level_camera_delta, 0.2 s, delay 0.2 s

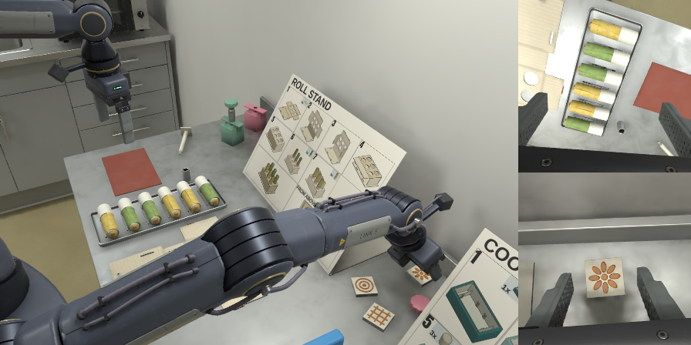R 326 683 643, 45 85 27, 50 0 -86, 62. L -304 470 832, 0 100 0, -63 0 78, 110. Base. Camera 1610, 0 58 82, 100 1 0

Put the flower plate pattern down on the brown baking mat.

R504520504500500499500 L500500500 B500500500
